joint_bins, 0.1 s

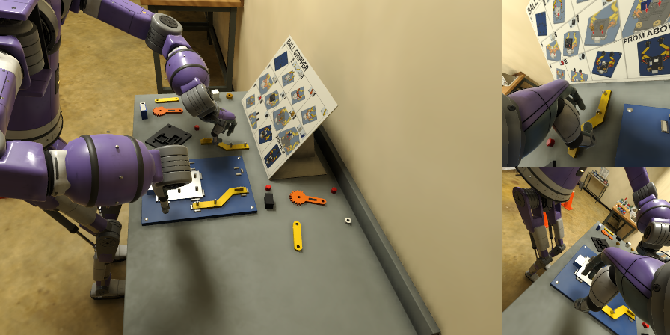R joints 103 92 -103 109 121 -68 -91, 303 -350 938, -1 -3 -100, -10 99 -3, 50, tips 15 14 125, 23 79 126, 7 80 125, -10 40 66. L joints 87 -4 -95 73 38 -102 123, 494 -70 871, 0 0 -100, -72 -69 0, 17, tips 17 -25 107, 17 -69 107, 6 -44 74, -10 -40 66. Torso joints 476. Base. Camera 341 -889 1575, 22 68 -70, 97 -21 10

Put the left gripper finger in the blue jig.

128 128 128 128 128 128 128 133 128 128 128 128 128 128 128 128 128 128 128 128 126 127 127 124 126 131 128 45 128 128 128 128 128 128 128 128 128 128 128 128 128 128 128 128
